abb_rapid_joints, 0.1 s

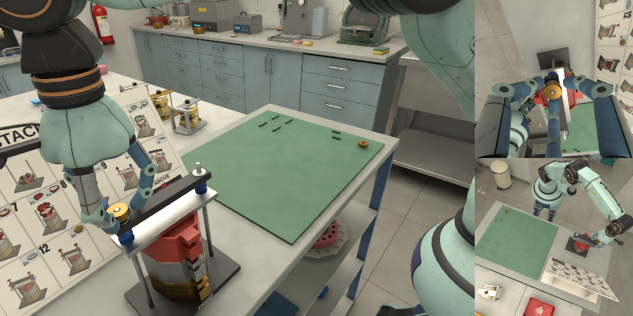R joints -55 37 54 -6 84 96, 364 492 228, 0 0 -100, 76 -66 0, 33, tips 0 -25 147, 21 12 147, -22 12 146. Torso joints 280. Base. Camera 49 588 476, 59 -61 -53, -74 -67 -5
MoveAbsJ [-54.5,37.4,54.3,-6.3,83.8,95.9], vmax, fine, tool0;
g_MoveTo 33.4;
Set_thumb [0.0,-24.5,146.8];
Set_index [21.2,12.0,146.6];
Set_middle [-22.0,12.4,146.3];
Set_torso [280.0];
Set_base [0.0,0.0,0.0];

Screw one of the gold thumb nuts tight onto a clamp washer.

MoveAbsJ [-54.5,37.4,54.3,-6.2,83.8,68.9], vmax, fine, tool0;
g_MoveTo 33.9;
Set_thumb [0.0,-24.7,146.8];
Set_index [21.3,12.9,146.6];
Set_middle [-22.1,12.4,146.2];
Set_base [-0.2,0.0,0.0];
